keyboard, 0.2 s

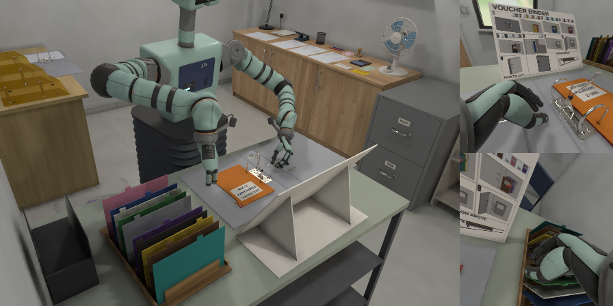R -35 595 822, -1 94 35, 8 35 -93, 14, tips 12 26 104, 17 53 105, 3 53 105. L 202 763 1156, -57 70 -42, -59 0 81, 13, tips 13 -26 105, 18 -52 105, 4 -53 105. Base. Camera 1601, 2 53 85, 100 -3 0

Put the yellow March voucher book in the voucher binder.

R> a17 r13 s40 k5 q7 l1
